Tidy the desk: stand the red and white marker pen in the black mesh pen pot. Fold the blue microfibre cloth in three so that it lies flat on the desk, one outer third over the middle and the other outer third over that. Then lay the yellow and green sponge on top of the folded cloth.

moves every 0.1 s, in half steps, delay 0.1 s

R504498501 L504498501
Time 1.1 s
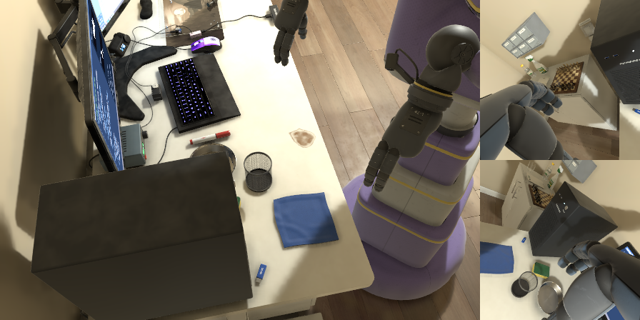C555 R519672453500600501444501417083t517489604i526592607m507592607e519571519 L551651352500600501557500582083t517511604i526408607m507408607e638630358

hold
R500498500500500502500
R494498499501498504500
R488498496501498506500
R485498494501496508500e497512504
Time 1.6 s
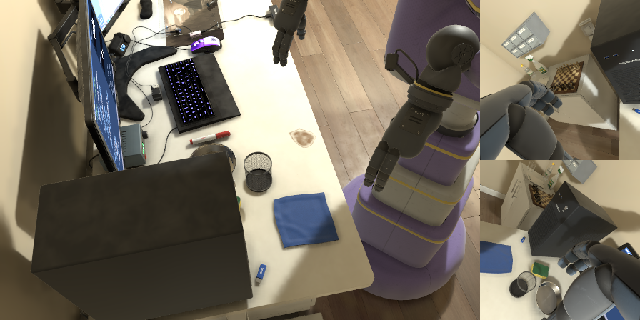C555 R518672453498600501444500417083t517489604i526592607m507592607e519571518 L551651352500600501557500582083t517511604i526408607m507408607e638630358

R479498493503496510500e497516506
R473500492504496513500e495520505
R469500490504494515500e494520503
R463498487504494517500e494522503
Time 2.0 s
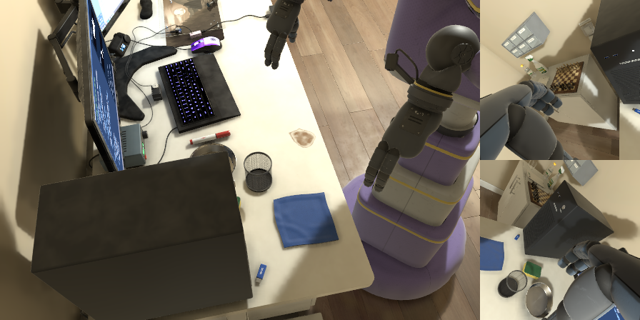C555 R512673451490599503447498415083t517489604i526592607m507592607e518574519 L551651352500600501557500582083t517511604i526408607m507408607e638630358

R459498488506494517500e494524503
R455498488508494517500e494528503
R451498487510494519500e492528503
R449496489510494519500e494534503
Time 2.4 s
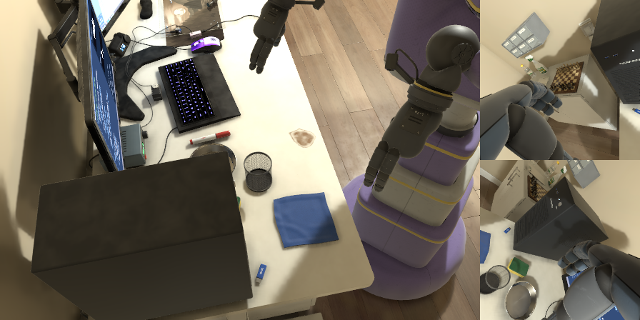C555 R502673448478597507452495413083t517489604i526592607m507592607e517579520 L551651352500600501557500582083t517511604i526408607m507408607e638630358

R447496491511494520500e494536503
R445494491513494520500e494538503
R444494495514496518500e496544503
R442492496516496516500e496542503
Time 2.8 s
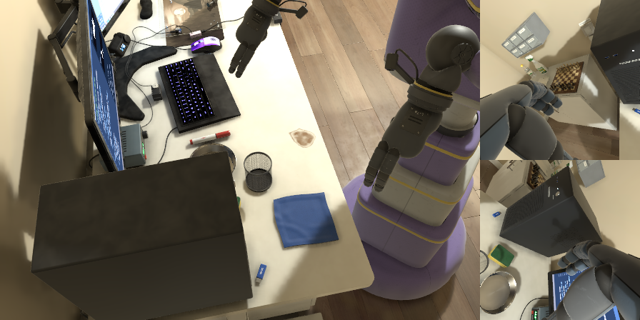C555 R489673446464592515456497410083t517489604i526592607m507592607e516586521 L551651352500600501557500582083t517511604i526408607m507408607e638630358

R443494500516496514500e497544504
R445494505518496513500
R447494507519496509500
R450496509519496507500
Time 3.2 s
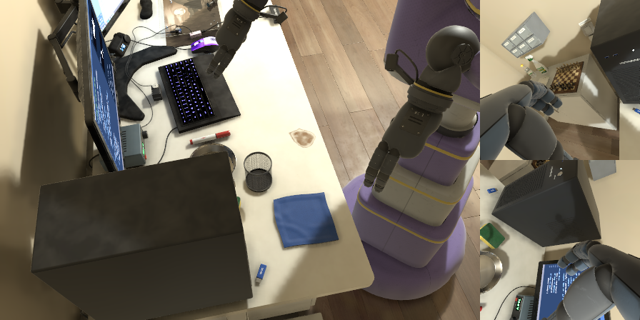C555 R475672446455585525459505409083t517489604i526592607m507592607e515595521 L551651352500600501557500582083t517511604i526408607m507408607e638631358

R454500514522496503500
R457502518520494499500
R461504521519492496500e504550499
R467504524519492494500e506558497
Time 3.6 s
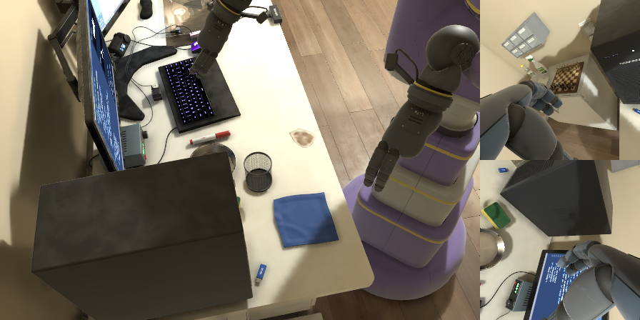C555 R464672450453581536462518409083t517489604i526592607m507592607e515604521 L551651352500600501557500582083t517511604i526408607m507408607e638631358

R474510527517490490500e508556497
R478514525514488488500e509552495 L504498501
R482516526512486485500e509552493
R486518526510484483500e511550493
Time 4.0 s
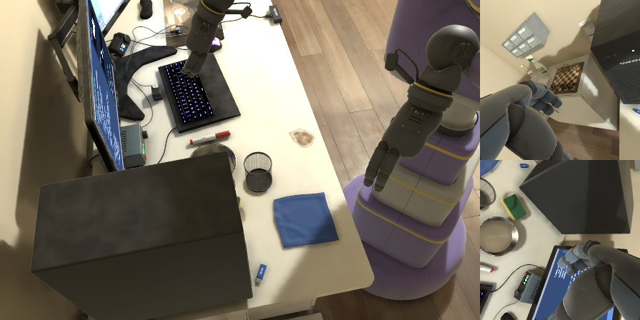C555 R458675455457580542471532410083t517489604i526592607m507592607e517615521 L551651352500600501557500582083t517511604i526408607m507408607e638630358

R493522525507482481500e511548491
R497524524503480480500e513546492
R501526522498480482500e513546490
R505526521496478483500e512542489
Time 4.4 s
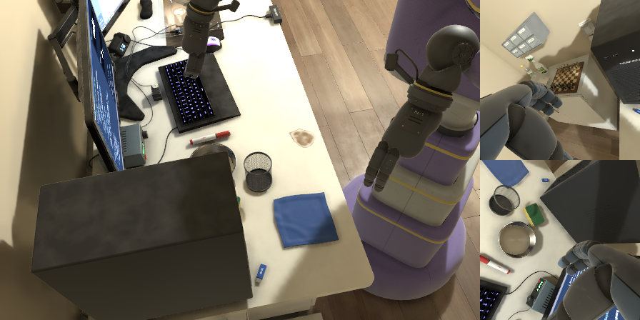C555 R456681460463584539489538408083t517489604i526592607m507592607e519625520 L551651352500600501557500582083t517511604i526408607m507408607e638630358

R510526519494478483500e513540490
R510526517492478483500e514538488
R512526514488478486500e514536488
R515526510485478488500e513534490
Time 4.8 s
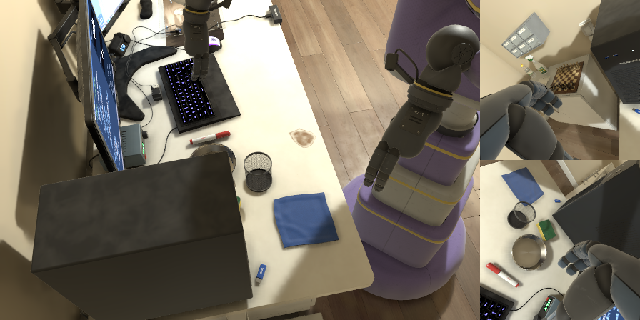C555 R457688463469591529508533406083t517489604i526592607m507592607e522633518 L551651352500600501557500582083t517511604i526408607m507408607e638630358

R515526508485480490500e512530487
R515524506485482492500e512528487
R517520506483482492500e512524489
R518520504483484494500e512524489
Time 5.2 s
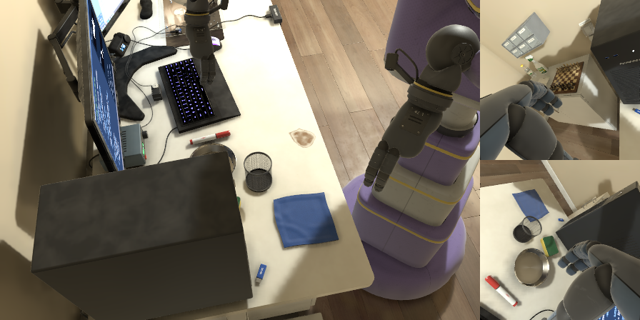C555 R460694465473595514525520405083t517489604i526592607m507592607e526640516 L551651352500600501557500582083t517511604i526408607m507408607e638630358

R514516504484486496500e510520489
R514514502484488498500e509518491
R514512502486490498500e509516491
R514510502488492498500
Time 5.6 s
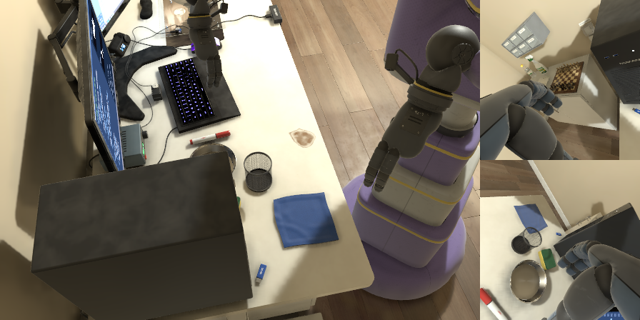C555 R463699465475597499535508407083t517489604i526592607m507592607e528644515 L551651352500600501557500582083t517511604i526408607m507408607e638630358

R510508499490494499500
R508506501492496501500
R508502501494496501500
R508500501496498499500
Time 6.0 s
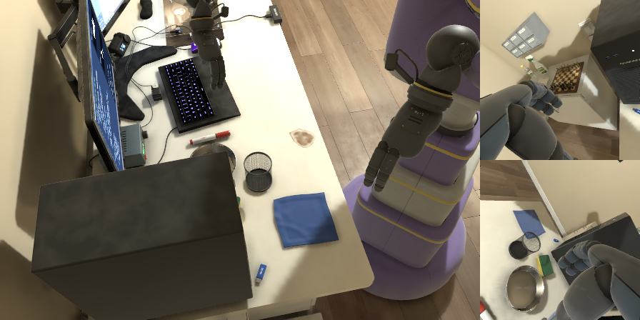C555 R464701464476597491539501408083t517489604i526592607m507592607e530647514 L551651352500600501557500582083t517511604i526408607m507408607e638630358

hold
hold
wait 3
R506494503
R506492503
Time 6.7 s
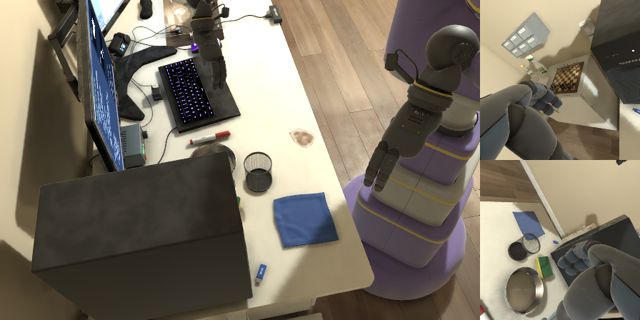C555 R465701464477597490539500408083t517489604i526592607m507592607e530647514 L551651352500600501557500582083t517511604i526408607m507408607e638630358

hold
hold
hold
R504500501 L504500501
R504506501e499512494 L504506501e497516508
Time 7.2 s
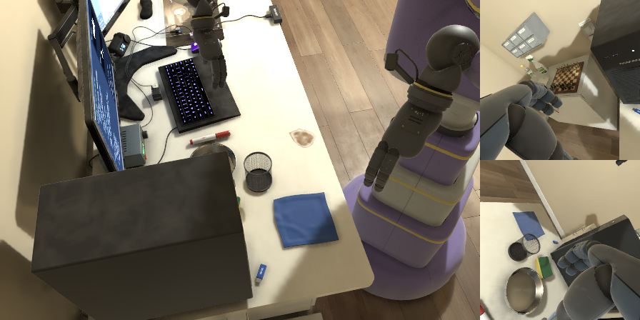C555 R465701465477597490539500408083t517489604i526592607m507592607e530647515 L551651352500600501557500582083t517511604i526408607m507408607e638630358

R504516501e499524494 L504516501e494532511
R504526501e499534494 L504526503e494544513
R502534500e499540494 L502534500e494550511
R502542500e499544492 L502544500e494556511
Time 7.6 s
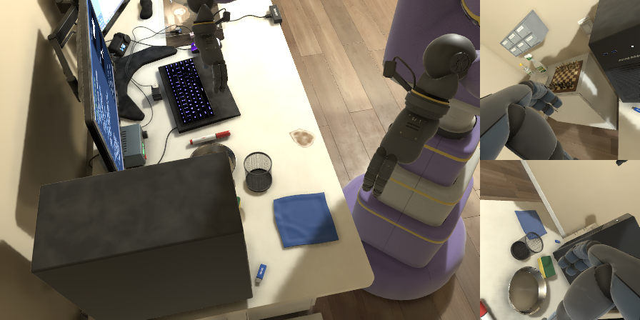C555 R465706465477597490539500408083t517489604i526592607m507592607e531652514 L551656352500600501557499582083t517511604i526408607m507408607e637636360

R502548500e499546492 L504550501e496558512
R504544501e499546492 L504546501e497556510
R504540501e499544496 L504542501e495552507
R504538501e498542498 L504538501e495548505
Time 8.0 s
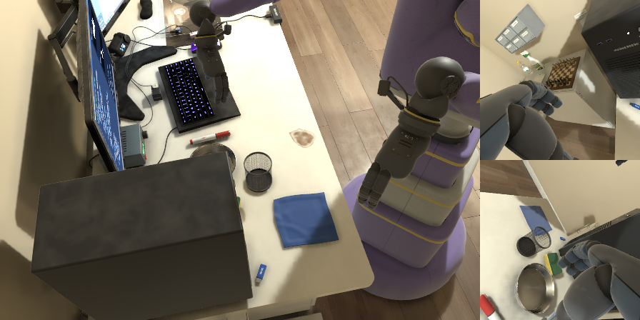C555 R465716465477597490539500408083t517489604i526592607m507592607e531662513 L551667352500600501557499582083t517511604i526408607m507408607e637649363

R504536501e498542498 L504538503e495548505
R502536500e499542496 L502536502e493546505
R502538500e497542496 L502540500e495548505
R504538501e499542496 L504538501e496548503
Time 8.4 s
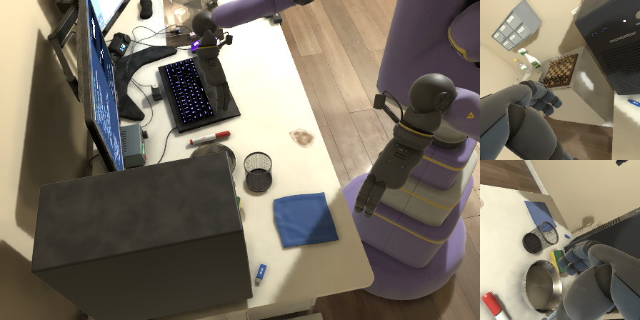C555 R465726465477597490539500408083t517489604i526592607m507592607e531671513 L551676352500600501557499582083t517511604i526408607m507408607e636660364

R504534501e498540498 L504534501e496544503
R504536501e499540496 L504538501e496546503
R502534500e497540496 L504538501e496546503
R502536500e497542496 L504538501e494548503
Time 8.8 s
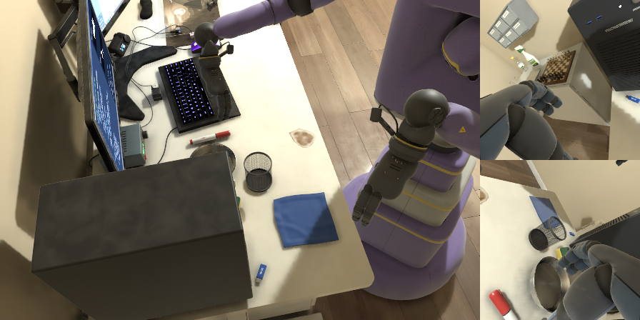C555 R465734465477597490539500408083t517489604i526592607m507592607e531680512 L551685352500600501557499582083t517511604i526408607m507408607e635670364

R504538503e498542498 L502538500e494548503
R504538503e498542498 L502538500e494548503
R504538501e499542496 L504538501e493550505
R504534501e499540496 L504534501e493548505
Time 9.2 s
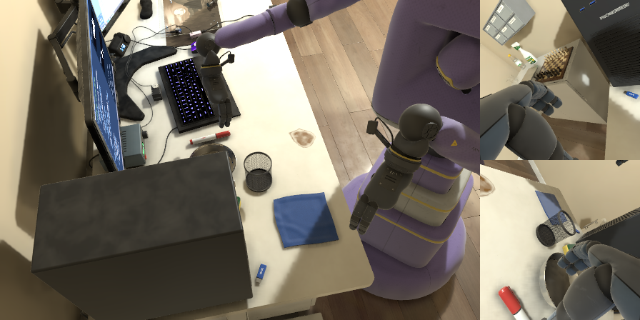C555 R465743465477597490539500408083t517489604i526592607m507592607e531689512 L551694352500600501557500582083t517511604i526408607m507408607e634681365

R504534501e499540496 L504536501e493546505
R502534500e497540496 L504536503e493546505
R502534500e497540496 L504536503e491548505
R502528500e498540498 L502528500e489546507
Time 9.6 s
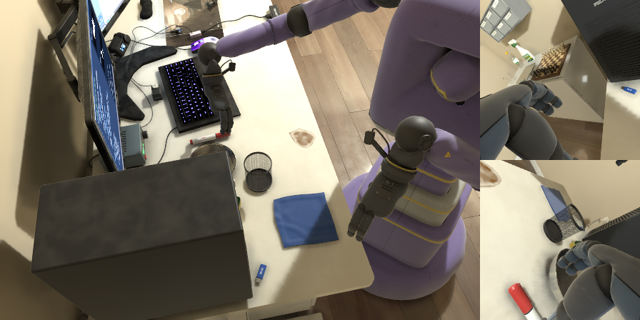C555 R465751465477597490539500408083t517489604i526592607m507592607e531698512 L552702352500600501557499582083t517511604i526408607m507408607e634692366

R502520500e498536500 L502518500e487540506
R504510501e498522500 L504508503e491526509
Le495510507
hold
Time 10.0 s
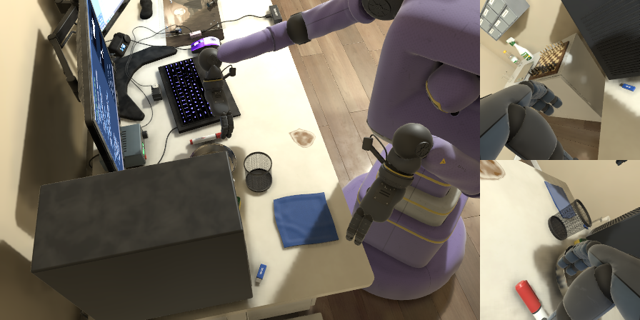C555 R465756465477597490539500408083t517489604i526592607m507592607e532705512 L551706352500600501557499582083t517511604i526408607m507408607e631700367

hold
hold
hold
R502498500t500510501i500489500m500489500
R502500500t500511501i500488500m500488500
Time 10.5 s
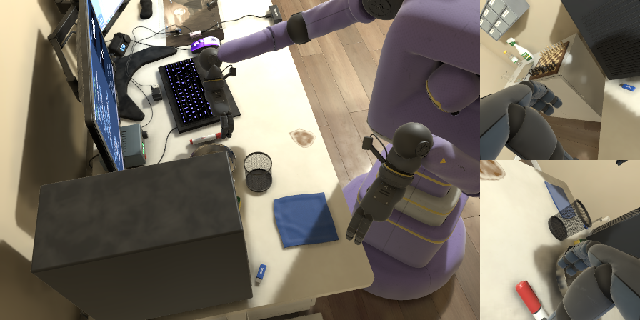C555 R465756465477597490539500408083t517489604i526592607m507592607e532705512 L551706353500600501557499582083t517511604i526408607m507408607e631700368

R502502500t500512501i500488500m500488500
R502506500t500512500i500489500m500489500
R502508500t500513500i500488500m500488500
R502508500t500503500i500498500m500499500
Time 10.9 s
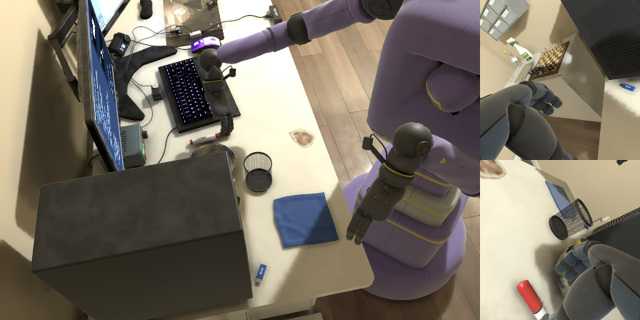C555 R465757465477597490539500408061t517502606i526579607m507579607e532705512 L552706353500600501557499582083t517511604i526408607m507408607e631700368

R502508500t501515499i500490498m500495499
R502508500500498502500t500502500i500498500m500499500
R504508501t501518498i500486498m500492499
R504508501t499498500i500498500m500497500
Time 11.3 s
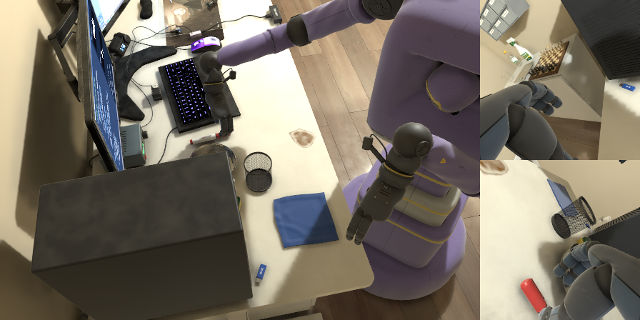C555 R465759464476597490540500408041t517514605i526570606m507571606e531706511 L552706353500600501557499582083t517511604i526408607m507408607e631700368

R502508500t500510499i500492499m500496500
R502506500t499493501i500502501m500502501
R502506500
R502508500
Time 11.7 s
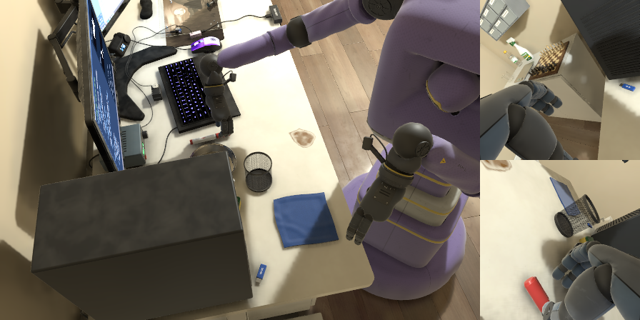C555 R465762464476597489540500408030t517520605i526565606m507565606e532707510 L552706353500600501557499582083t517511604i526408607m507408607e631700368

R502508498
R504508499
R504508501
R504508501
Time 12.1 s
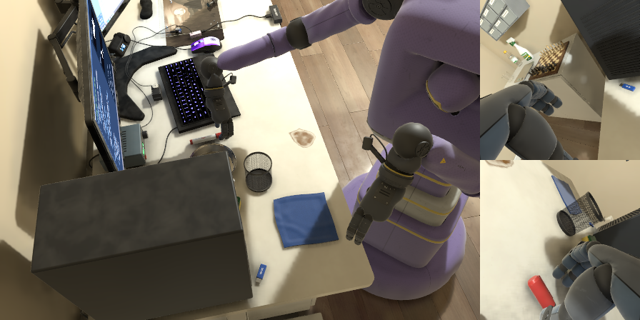C555 R465764464476597490540500408039t516513606i526568607m507568607e531707509 L552706353500600501557499582083t517511604i526408607m507408607e631700368

R502508500
R502508500
R502508500
R502506500
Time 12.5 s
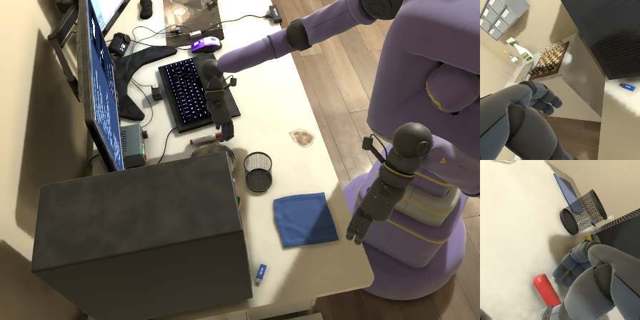C555 R465767464476597490540500408040t516513606i526568607m507568607e531708508 L552706353500600501557499582083t517511604i526408607m507408607e631700368

R502506500
R504508501
R504508501
R502496500
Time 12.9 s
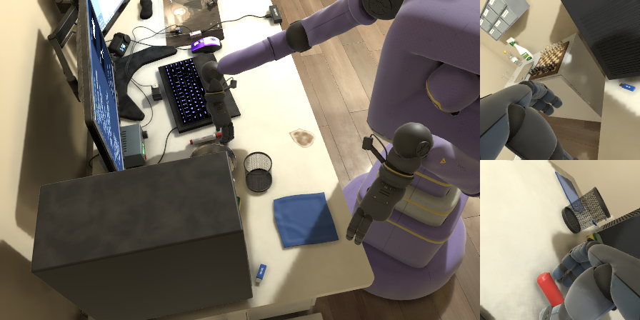C555 R465768464476596489540500408039t516513606i526567607m507567607e531708507 L552706353500600501557499582083t517511604i526408607m507408607e631700368

Ri500501500
hold
R504496503
hold
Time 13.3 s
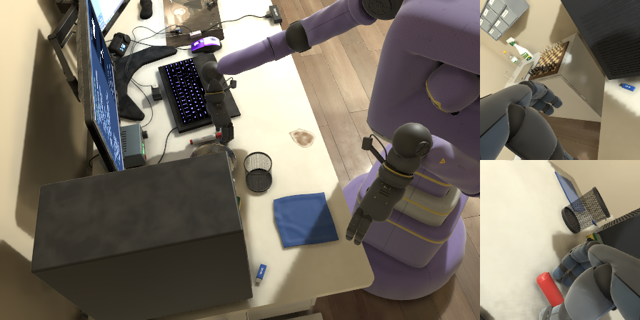C555 R465768464476597489540500408040t516513606i526568607m507568607e531708507 L551706353500600501557499582083t517511604i526408607m507408607e631700368

hold
Rt500506500i500495500m500495500
hold
Ri500495500m500495500
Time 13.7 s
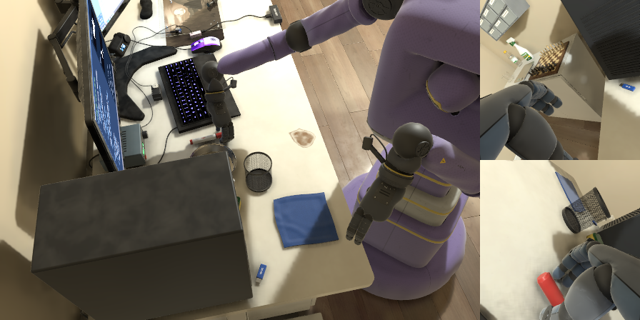C555 R465768464476597490540500408036t516515606i526566607m507566607e531708507 L552706353500600501557499582083t517511604i526408607m507408607e631700368

Rt500505500i500495500m500495500
Rt500505500i500495500m500495500
Rt500505500i500495500m500495500
Rt500505500i500495500m500495500
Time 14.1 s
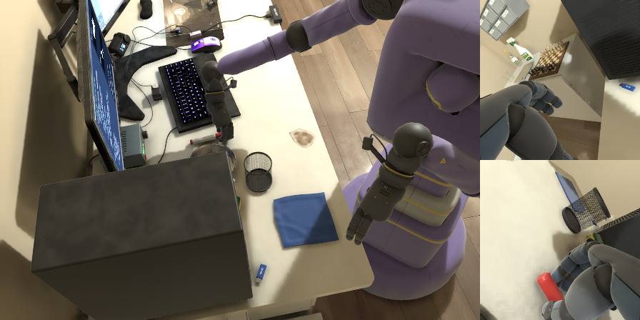C555 R465768464476597490540500408024t516520606i526560607m507560607e531708507 L552706353500600501557499582083t517511604i526408607m507408607e631700368

Rt500505500i500495500m500495500
Rt500501500i500497500m500494500
Ri500500499m500494500
Rt501503499i500499499m500499499
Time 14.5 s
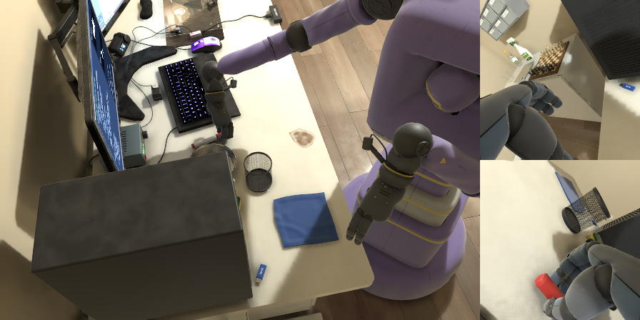C555 R465768464476597489540500408018t516523606i526556607m507556607e531708507 L552706353500600501557499582083t517511604i526408607m507408607e631700368

Rt501513497i500494498m500497499
Rt502522493i500489495m500494498
Rt503527490i500483493m500491497
Ri500483492m500490496
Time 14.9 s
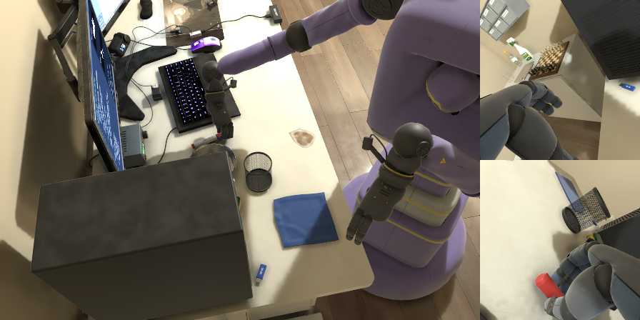C555 R465768464476597490540500408014t516526606i526555607m507555607e531708507 L552706353500600501557499582083t517511604i526408607m507408607e631700368

hold
hold
R504484501
R504466501500502498500
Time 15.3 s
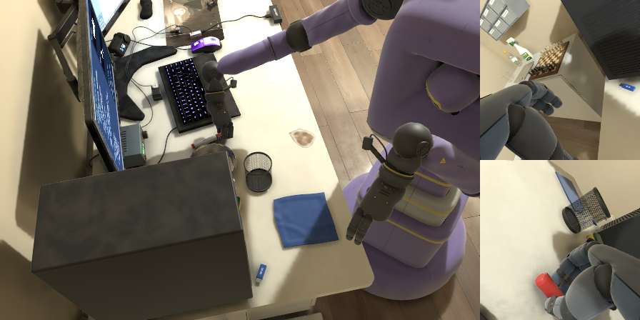C555 R465768464476596490540500408013t516526606i526555606m507555606e531708507 L552706353500600501557499582083t517511604i526408607m507408607e631700368

R504446499499504492500
R505434495498508488500
R510434485498514484500
R515440478497518477500
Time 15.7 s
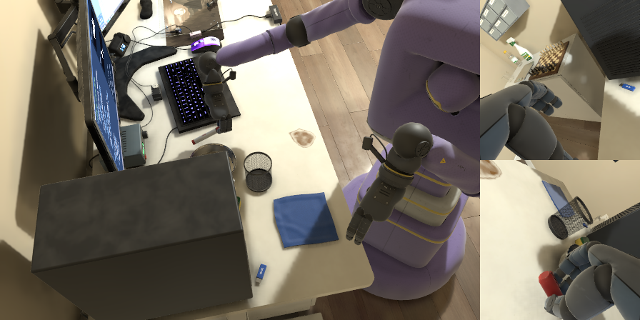C555 R466757463482598490536497407012t517526606i526554606m507554606e531706510 L552706353500600501557499582083t517511604i526408607m507408607e631700368

R520448472498520473500
R520454470496520471500
R522456469496522469500
R522454469496522469500
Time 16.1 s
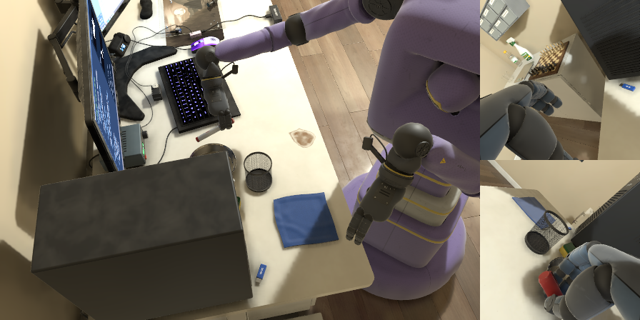C555 R470747457500599489520489403012t517526606i526554606m507554606e530705511 L552706353500600501557499582083t517511604i526408607m507408607e631700368

R522454469496522469500
R522456471496522469500
R522458469496524469500
R522458469496524469500
